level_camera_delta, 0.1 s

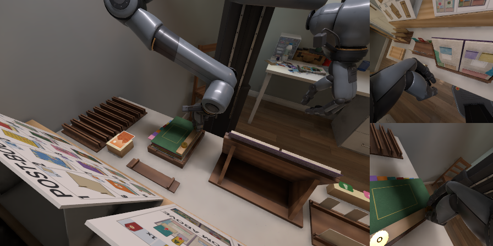R 82 431 509, 0 100 0, -11 0 99, 14, tips 16 31 123, 25 61 124, 6 62 124, -13 40 58. L 386 242 408, -13 90 43, -42 -44 79, 10, tips 17 -33 124, 25 -60 124, 6 -61 125, -14 -61 121. Base. Camera 513, 5 64 77, 100 -8 0

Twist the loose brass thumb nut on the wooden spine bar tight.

R500500502501548500486t502509498i500496499m500496499r500501499 L500500500500500500501t500500500i500500500m500501499r500500500 B500500500
